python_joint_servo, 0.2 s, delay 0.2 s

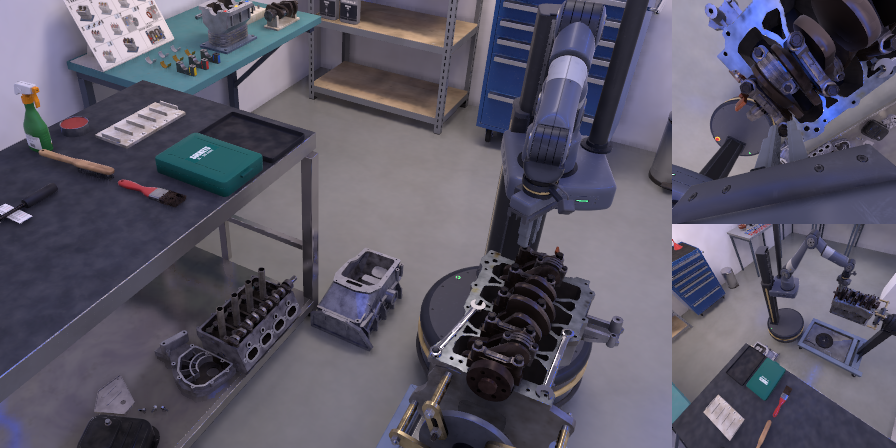R joints 13 41 66 0 73 120, 575 -121 1025, -1 0 -100, 73 -69 -1, 13. Torso joints 530. Base. Camera 1714 -376 1864, -80 -10 -60, -14 99 2
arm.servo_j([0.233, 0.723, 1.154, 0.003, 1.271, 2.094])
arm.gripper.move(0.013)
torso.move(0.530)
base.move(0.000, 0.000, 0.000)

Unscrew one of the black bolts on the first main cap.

arm.servo_j([0.231, 0.724, 1.152, 0.002, 1.270, 1.225])
arm.gripper.move(0.000)
